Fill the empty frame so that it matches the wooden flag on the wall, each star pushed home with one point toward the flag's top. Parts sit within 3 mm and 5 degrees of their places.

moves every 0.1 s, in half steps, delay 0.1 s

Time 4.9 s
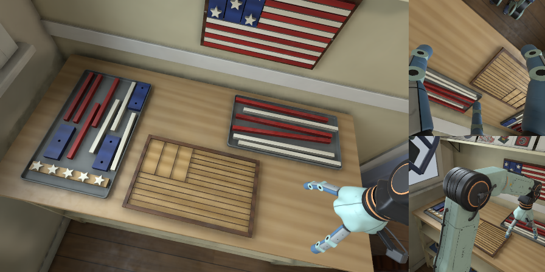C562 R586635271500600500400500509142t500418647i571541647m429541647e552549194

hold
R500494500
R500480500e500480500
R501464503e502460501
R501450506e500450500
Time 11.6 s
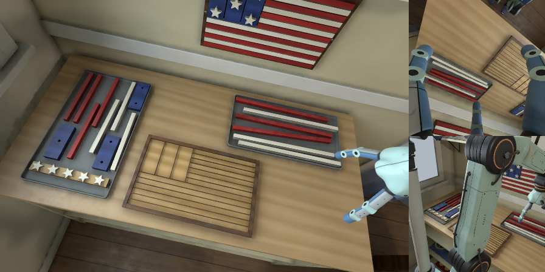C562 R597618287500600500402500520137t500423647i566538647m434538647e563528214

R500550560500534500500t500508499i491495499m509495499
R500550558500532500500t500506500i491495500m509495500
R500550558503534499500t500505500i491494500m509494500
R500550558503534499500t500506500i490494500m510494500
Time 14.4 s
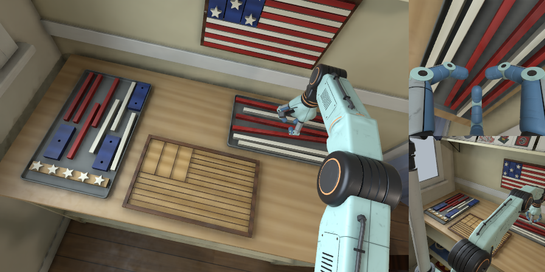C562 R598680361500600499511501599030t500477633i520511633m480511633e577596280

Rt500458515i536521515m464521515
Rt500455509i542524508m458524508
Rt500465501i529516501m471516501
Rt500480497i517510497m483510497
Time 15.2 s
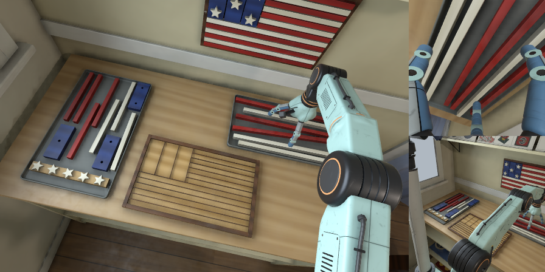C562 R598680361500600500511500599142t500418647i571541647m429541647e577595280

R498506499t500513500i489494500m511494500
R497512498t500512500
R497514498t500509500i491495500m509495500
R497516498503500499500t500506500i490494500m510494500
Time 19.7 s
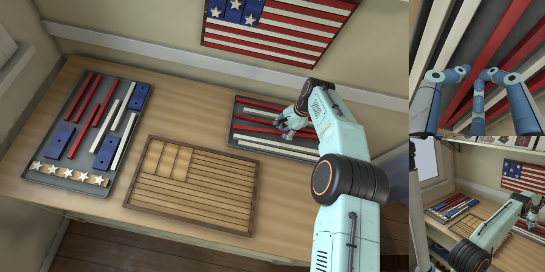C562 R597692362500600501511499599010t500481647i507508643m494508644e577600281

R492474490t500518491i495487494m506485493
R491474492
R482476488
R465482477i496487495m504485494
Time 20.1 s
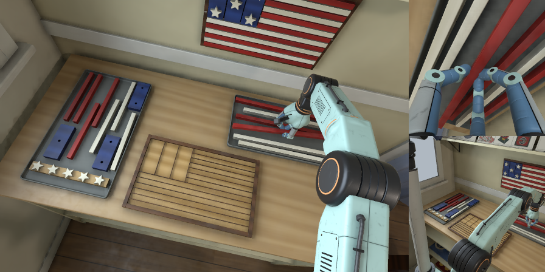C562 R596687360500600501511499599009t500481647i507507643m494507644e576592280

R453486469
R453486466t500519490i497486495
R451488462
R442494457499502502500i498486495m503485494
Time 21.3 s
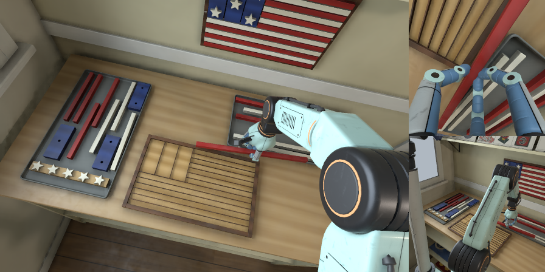C562 R557683333500600501514499599009t500480647i507506644m494506644e556562267

R433500453
R435500454497502501500
R435498454498502499500
R432500454500504500500
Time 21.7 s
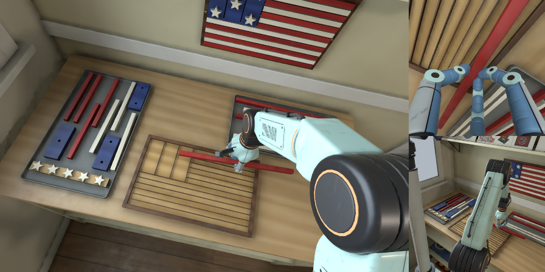C562 R543684323500600500517500599009t500480647i507506644m494506644e548557262

R430498453499504502500
R433498453t500521489i499486496
R435498454499502502500
R433502453499504502500
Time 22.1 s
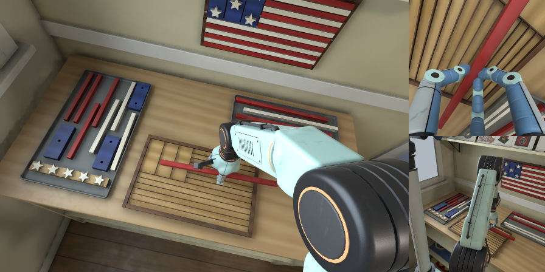C562 R528683313500600500519500598009t500480647i507506644m494506644e541554258

R440508457
R455512470
R465516477
R467516481500500500500
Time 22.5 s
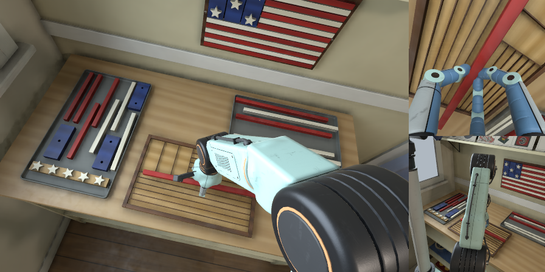C562 R516685304500600500520500598009t500480647i507506644m494506644e534553256

R473514482
R486516488
R496516495
R498516499
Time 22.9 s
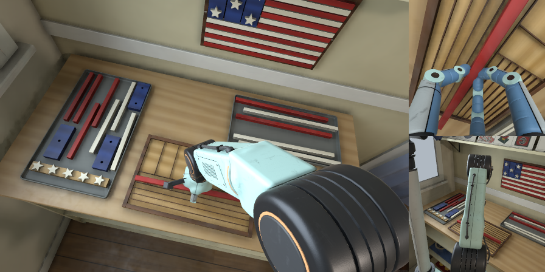C562 R511689301500600500520500598009t500480647i507506644m494506644e532555257

R498512499
hold
hold
hold
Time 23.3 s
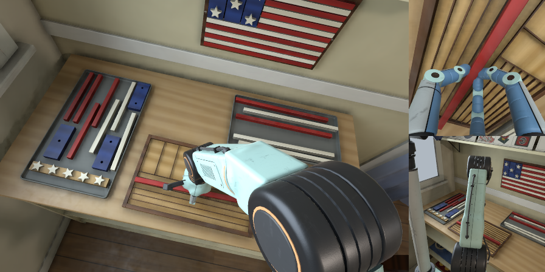C562 R511691301500600500520500598009t500480647i507506644m494506644e531556257

R500500500499502502500
R499500502499502504500
R499500502499502504500
R498500499498502503500
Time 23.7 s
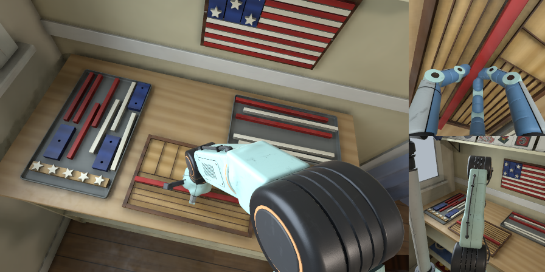C562 R511691301498600499521501598009t500480647i507506644m494506644e532556258

R498500499497502505500
hold
R499498502499502504500
R497498501498502506500
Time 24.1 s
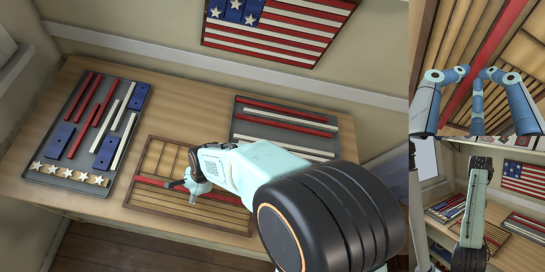C562 R510691301495600498523503597009t500480647i507506644m494506644e533556258

hold
hold
R502500501
R502502501
R502504501
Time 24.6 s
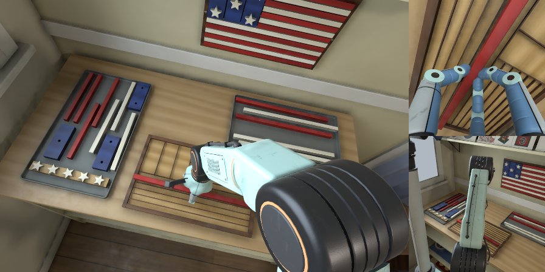C562 R510691301493600497523504597009t500480647i507506644m494506644e533556258

R502504501
R502504501
R501504498
hold
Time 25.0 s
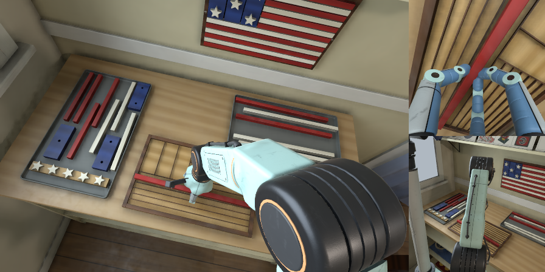C562 R510692301493600497523504597009t500480647i507506644m494506644e533557259

hold
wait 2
R503502499498500499500
R503504499499500497500
R502504501499500497500
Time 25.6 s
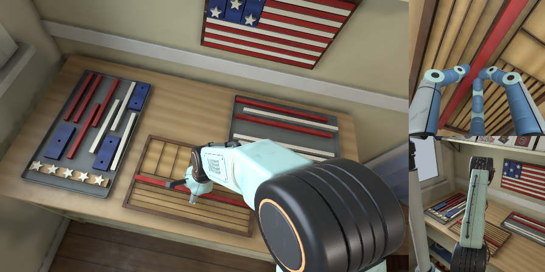C562 R511693301494600497523505597009t500480647i507506644m494506644e533557259

R500504500499500497500
R500504500499500497500
hold
R500502500499500497500
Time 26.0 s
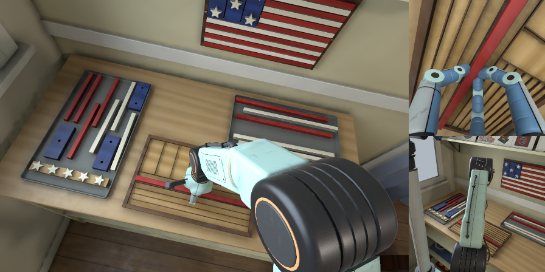C562 R511693301496600497523504597009t500480647i507506644m494506644e532558259

R500504500
R500504500
hold
hold
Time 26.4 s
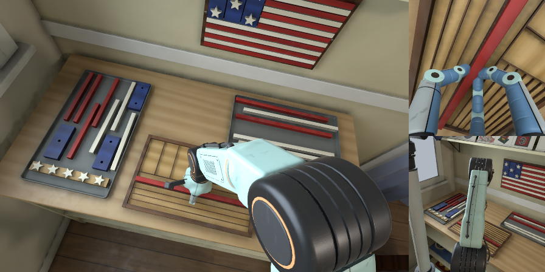C562 R511694301497600496523504597009t500480647i508506644m494506644e532558260

Rt500511495i498495498m502495498
Rt500499500i499500500m501500500
Rt500498500i502501500m498501500
R500500500t500496500i504502500m496502500
Rt500495500i510505501m489505501
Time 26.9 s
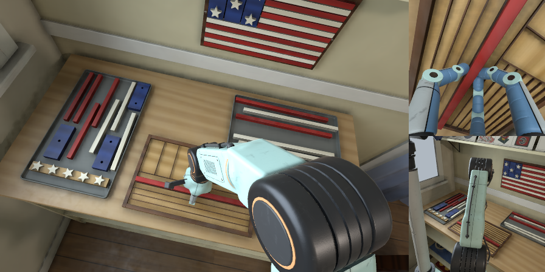C562 R511694301497600496523504597013t500477647i508507644m493507644e532558260

Rt500495499i512505502m486506502
Rt500500499i509504502m487505503
Rt500503499m493502501
Rt500503500m498500501
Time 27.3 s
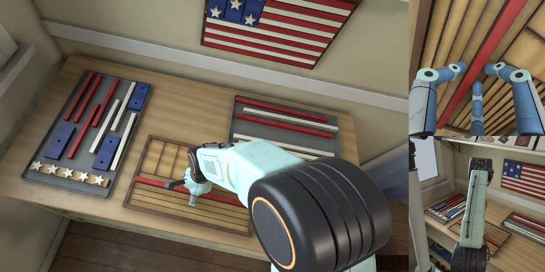C562 R511694301497600496523504597033t500474646i520512646m479513646e532558260

R500498500
hold
hold
hold
R500492500
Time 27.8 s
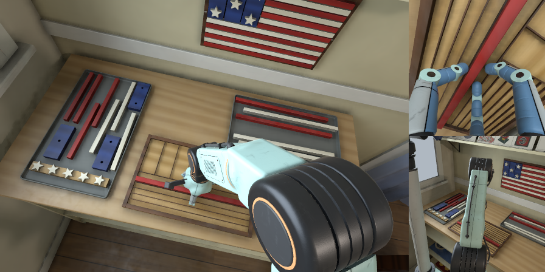C562 R511694301497600496523504597032t500476646i520512646m479512647e532558260

R500484500
R502482501
R503482502
R507480507
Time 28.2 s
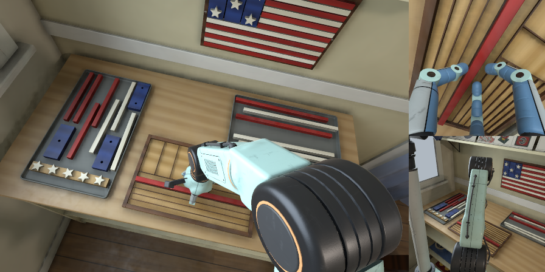C562 R511691301497600496523504597032t500476646i520512646m479512647e532557258

R514478512
R519478515
R523480520501500498500
R539488531504498498500
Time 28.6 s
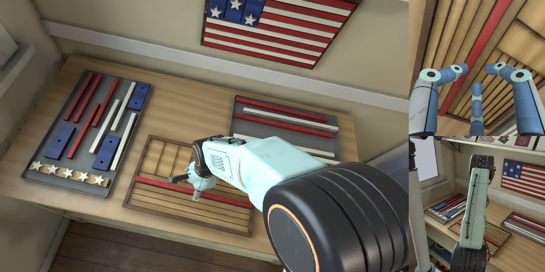C562 R514686304497600497523504597032t500476646i520512646m479512647e536554257

R559498545507498497500
R569502551509500497500
R569502551509500497500
R569500551509498497500
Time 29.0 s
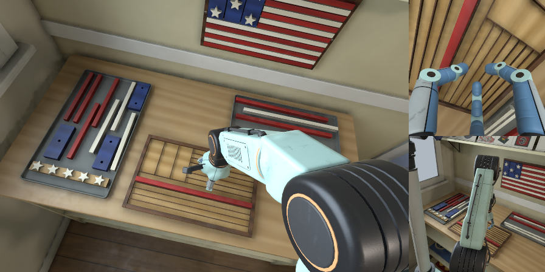C562 R525685312498600501523500597032t500476646i520512646m479512647e541555259

R569498551511498498500
R570498550511500498500
R570498550509500497500
R570498550509500497500
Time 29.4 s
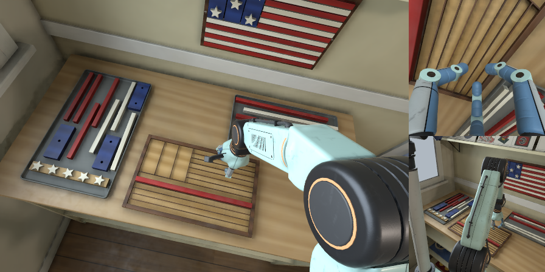C562 R541685324500600508522492597032t500476646i520512646m479512647e548557262

R571498552511498495500
R574498552511498495500
R576498551511500498500
R576498551511500498500
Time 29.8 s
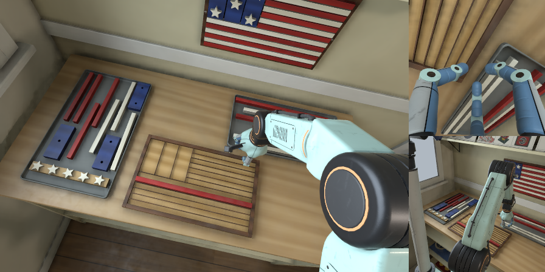C562 R557684335502599515520485597032t500476646i520512646m479512647e556560265

R575500550509498497500
R572500551509498497500
R569500551512500496500
R569500551512500496500
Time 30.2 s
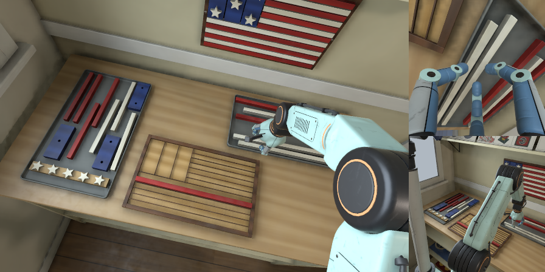C562 R575684348504597523519477595032t500476646i520512646m479512647e566567269

R569504551509500497500
R572504551509500497500
R570502550509498497500
R554504538507498497500
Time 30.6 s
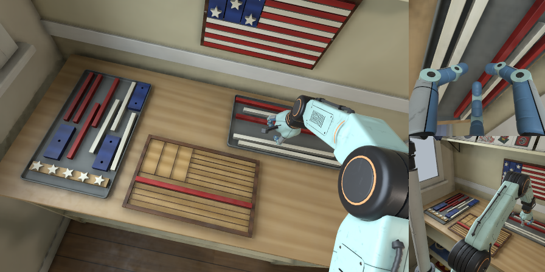C562 R591685359506595530518470594032t500476646i520512646m479512647e573575273

R534510528
R525512524
R523512520
R514508512
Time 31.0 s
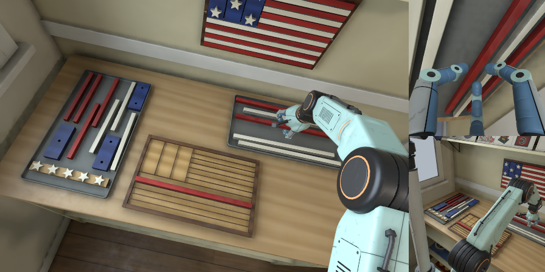C562 R599687366506595531517468593032t500476646i520512646m479512647e577582275

hold
hold
hold
Rt500507501i506503500m495503500
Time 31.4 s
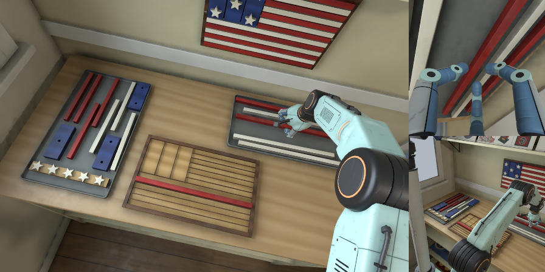C562 R600687367506595532517468593032t500476646i520512646m479512647e577582276

Ri510505503m491505502
Rt500508500i510505503m490506503
Ri510506502m490506502
Ri510506501m490506501
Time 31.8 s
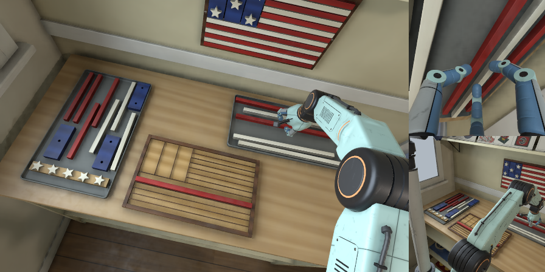C562 R600687367506595532517468593040t500483647i529517649m470517649e577582276

Ri510506501m489506501
Ri511506501m489506501
Ri511506500m489506500
Ri511506500m489506500
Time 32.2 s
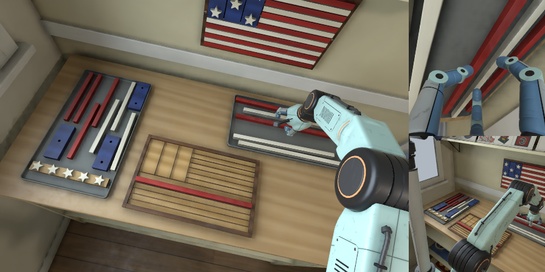C562 R600687367506595532517468593056t500485647i540523650m460523650e577582276

Ri511506499m489506499
Ri511506499m489506499
Ri511506498m489506498
Ri509505498m492505498
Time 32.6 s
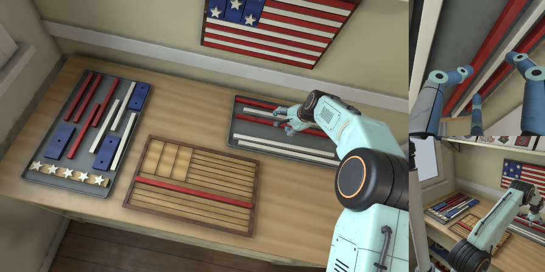C562 R600687367506595532517468593075t500485647i553530649m447531650e577582276

Ri510506497m490506497
Ri510506497m490506497
Ri510506496m490506496
Ri510506496m490506496
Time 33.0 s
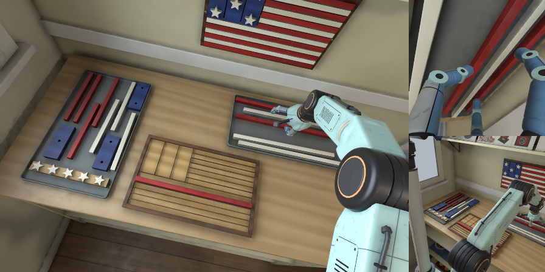C562 R600687367506595532517468593096t500485647i566538646m433538646e577582276

Ri510506495m490506495
Ri510506495m490506495
Ri510506494m490506494
Ri510506494m490506494
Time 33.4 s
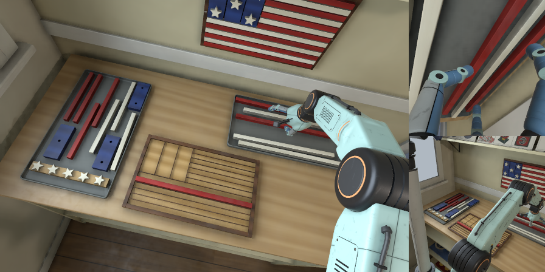C562 R600687367506595532517468593112t500485647i576544642m423544642e577582276

Ri510506493m490506493
Ri508505494m491505493
Rt500500499i506504495m493504494
Rt500501499i504502497m495503496
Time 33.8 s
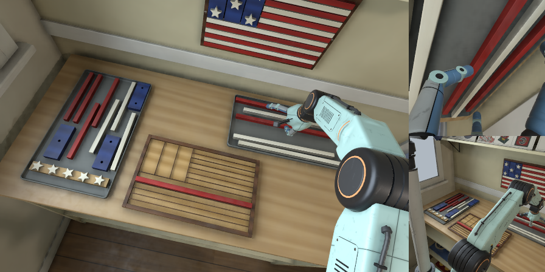C562 R600687367506595532517468593130t500485647i588551634m411551634e577582276

Rt500511497i497498504m503498504
Rt500513495i495497505m507496506
Rt500513494i491495507m509495507
Rt500510494i490494507m510494507
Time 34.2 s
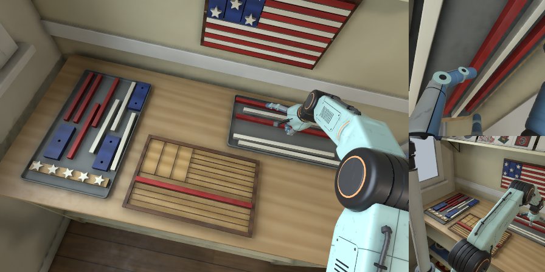C562 R600687367506595532517468593121t500496643i587550636m412551636e577582276

Rt500507495i490494506m510494506
Ri490494506m510494506
Rt500501500i491495505m510494506
Rt500499502i492495504m509495504
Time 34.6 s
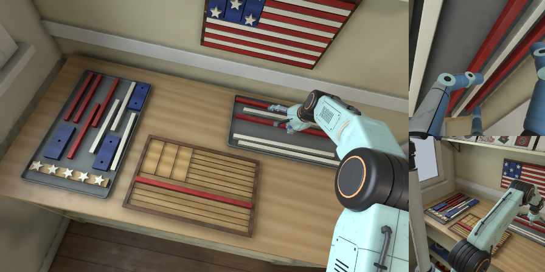C562 R600687367506595532517468593104t500504637i575544643m424544643e577582276

Rt500498503
Ri496498501
Ri497499500m504498501
Ri497499500
Ri497498500m504498500
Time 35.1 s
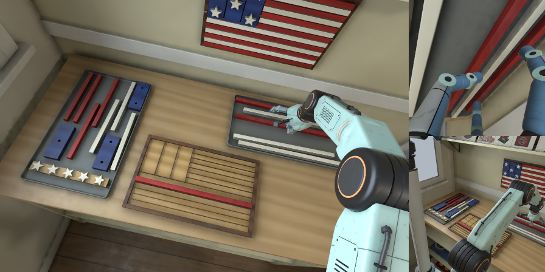C562 R600687367506595532517468593088t500502640i566539646m434538647e577582276

R500502500i497498500m503498500
R499520494499502502500i496498500m503498500
R498538489i496498500m504498500
R498538492i496498500m504498500
R501528496
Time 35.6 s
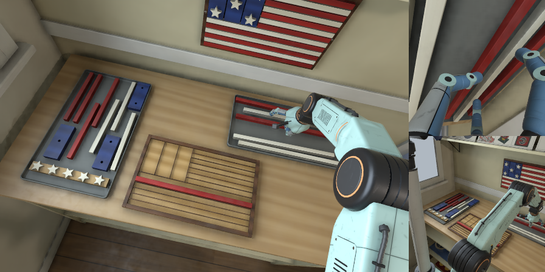C562 R600693365506595531518468593080t500502640i562536646m438536647e577585276

R500518500i499499500
R499512502
R499510502
R501506503
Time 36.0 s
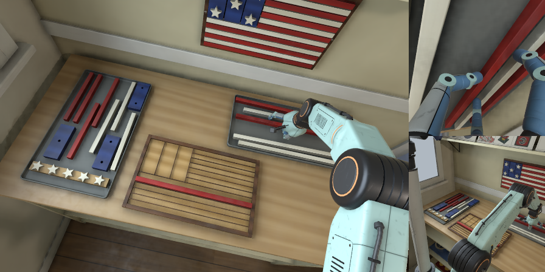C562 R600696365506595531518468593078t500502640i560535646m440535646e577587277

hold
R500502500
hold
hold
